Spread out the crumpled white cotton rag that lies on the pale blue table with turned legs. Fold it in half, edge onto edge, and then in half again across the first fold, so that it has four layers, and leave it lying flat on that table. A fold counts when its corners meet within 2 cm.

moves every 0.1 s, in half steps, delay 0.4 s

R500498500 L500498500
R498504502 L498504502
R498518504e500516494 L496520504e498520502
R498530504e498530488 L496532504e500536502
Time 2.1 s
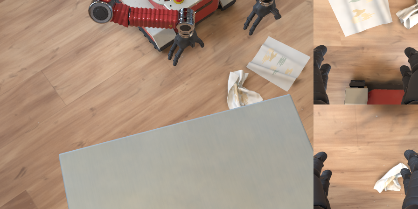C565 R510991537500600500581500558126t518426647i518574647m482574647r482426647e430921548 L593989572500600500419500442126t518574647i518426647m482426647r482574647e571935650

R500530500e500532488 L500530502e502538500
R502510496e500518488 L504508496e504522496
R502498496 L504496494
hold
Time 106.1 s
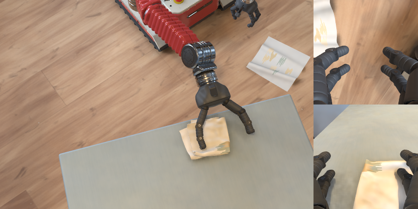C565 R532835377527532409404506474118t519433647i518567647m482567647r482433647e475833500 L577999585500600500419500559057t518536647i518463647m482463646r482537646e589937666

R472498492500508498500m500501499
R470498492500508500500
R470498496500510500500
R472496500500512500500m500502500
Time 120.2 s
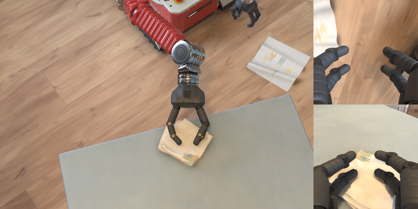C565 R509836376490533406401500510030t519477647i518523647m482524647r482476647e470832499 L577999585500600500419500559057t518536647i518463647m482463646r482537646e588937666

hold
hold
R498486504
R498474508500498500500
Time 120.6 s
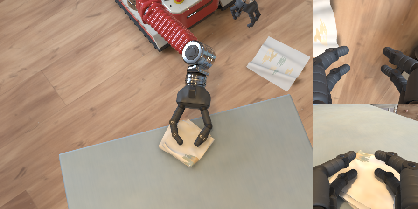C565 R509836376486532406401500515030t519477647i518523647m482523646r482476647e476833500 L577999585500600500419500559057t518536647i518463647m482463646r482537646e588937666

R496472508498486500500r500501500
R492480508498474500500e424488493
R490488504500468500500m500499500
R494488506498464500500
R496494502498464498500
R494496502500466498500
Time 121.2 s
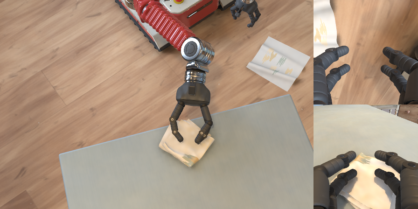C565 R509832377495531405400500506030t519477647i518523647m482524646r482476647e467830499 L577999585500600500419500559057t518536647i518463647m482463646r482537646e588937666

R496496502500466500500
R494496500500466500500
R494494500498466498500
R496494500498466498500
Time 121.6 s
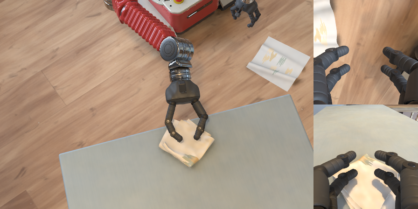C565 R509831377516531406401500483030t519477647i518523647m482523646r482477647e454832499 L577999585500600500419500559057t518536647i518463647m482463646r482537646e588937666

R494496500498466500500
R496496500498466500500
R498498500498478500500
hold
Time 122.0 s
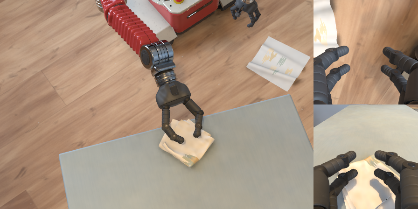C565 R509830377540530413409500459030t519477647i518523647m482523646r482477647e449835499 L577999585500600500419500559057t518536647i518463647m482463646r482537646e588937666

hold
R498496502
hold
R498504502502500500500
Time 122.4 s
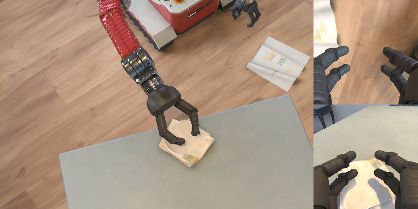C565 R508831377555529422418500442030t519477647i518523647m482523646r482477647e452837498 L577999585500600500419500559057t518536647i518463647m482463646r482537646e588937666

R500510502502500502500
R500514500502500502500
R500514500502500502500
R500512502502500502500
R500510502502500502500
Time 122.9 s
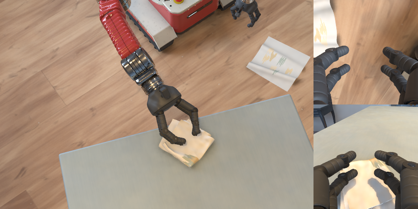C565 R508832377555530422418500442030t519477647i518523647m482523646r482477647e452837498 L577999585500600500419500559057t518536647i518463647m482463646r482537646e588937666

hold
R500500502502502500500
R502498504502512500500
R504498506502522502500
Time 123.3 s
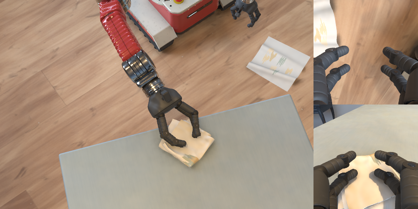C565 R509836377555532423418500442030t519477647i518523647m482523646r482477647e452838498 L577999585500600500419500559057t518536647i518463647m482463646r482537646e588937666

R504498508502526502500m500501501
R504498508504526502500
R506498508504528500500
R508498508502528500500
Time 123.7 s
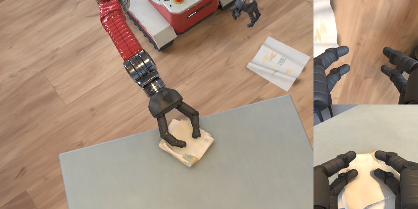C565 R509836378550533420415500447030t519477647i518523647m482523646r482477647e450837499 L577999585500600500419500559057t518536647i518463647m482463646r482537646e588937666

R506498508502530502500e518480504
R504498508504530502500m500499499r500499500e526476504
R506498510506528500500e530482502
R506498510506528500500
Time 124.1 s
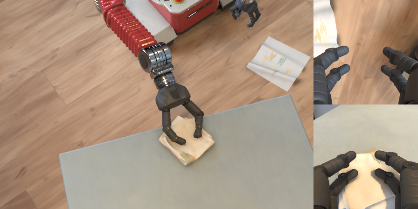C565 R510836379533535412406500465030t519477647i518523647m482524647r482477646e450833499 L577999585500600500419500559057t518536647i518463647m482463646r482537646e588937666

R508498512508528502500
R508498516510526502500r500499501
R506498518510524500500r500498501
R504498518510522500500
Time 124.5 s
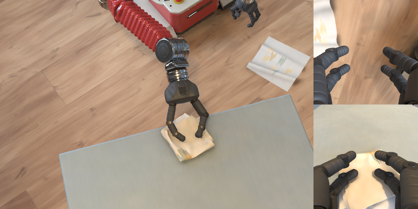C565 R510836381511538408401500488030t519477647i518523647m482523646r482477646e457829500 L577999585500600500419500559057t518536647i518463647m482463646r482537646e588937666

R502498514510514500500
R500498514508506500500r500499500
R500498514508500500500
R498498512m500500501
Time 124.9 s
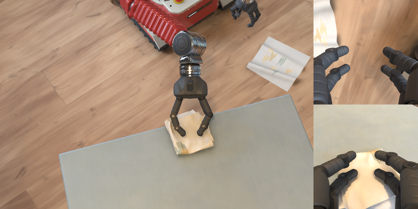C565 R511836384494545411400500506030t519477647i518523647m482523646r482477647e466827500 L577999585500600500419500559057t518536647i518463647m482463646r482537646e588938666

R500498508504500500500
hold
Rm500501500
hold
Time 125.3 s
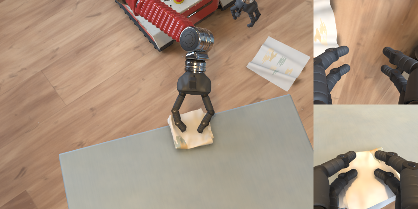C565 R511836386492549413400500509030t519477647i518523647m482523646r482476647e467825501 L577999585500600500419500559057t518536647i518463647m482463646r482537646e588938666

hold
R496484508
R494468516500498502500
R492464520498492508500r500501500
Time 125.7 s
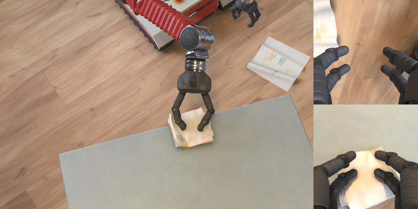C565 R512836387492550414400500509030t519477647i518523647m482523647r482476647e467825501 L577999585500600500419500559057t518536647i518463647m482463646r482537646e588938666

R494476522496486516500r500501500
R492486522496482522500
R492488524494478526500
R490490524494476528500
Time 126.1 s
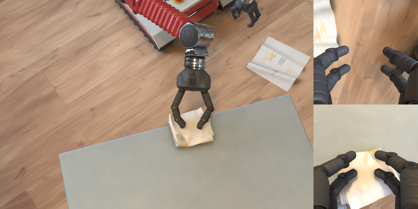C565 R511831390493549413400497507030t519477647i518523647m482523647r482476647e464823502 L577999585500600500419500559057t518536647i518463647m482463646r482537646e588938666

R490492524494478528500
R492492524494478526500
R490494524494478526500
R490496522494478526500e460516501
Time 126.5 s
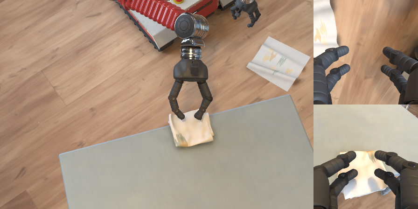C565 R509829394498545411403478492030t519477647i518523647m482523647r482477647e453822502 L577999585500600500419500559057t518536647i518463647m482463646r482537646e588938666

R492498520492478528500
R492502518492480530500
R494502516490482530500
R494504514490482530500e472518502
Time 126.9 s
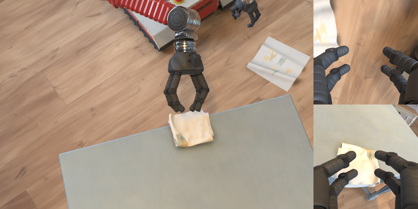C565 R508828399503542409410461479030t519477647i518523647m482523647r482477647e444823504 L577999585500600500419500559057t518536647i518463647m482463646r482537646e588937666

R492508514488482530500e470524500
R494508514488484528500
R494506514490484528500
R494510514490482530500
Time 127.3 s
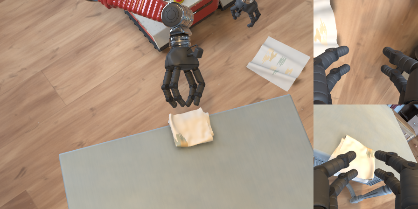C565 R507830403508537407428438469030t519477647i518523647m482523647r482477647e437826504 L577999585500600500419500559057t518536647i518463647m482463646r482537646e588937666

R494510512490482530500
R494506512488482530500e476524502
R496506510488482530500
R494512508488484530500
